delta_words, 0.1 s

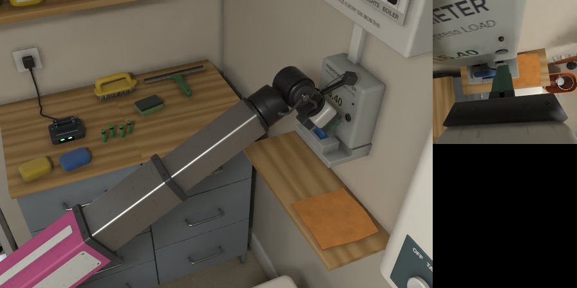R 275 707 901, 62 74 26, 39 0 -92, 0. Camera 1888, 0 65 76, 100 0 0

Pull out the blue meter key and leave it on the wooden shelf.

R left 9 away 10 tipnear 1 tipleft 3 open 40
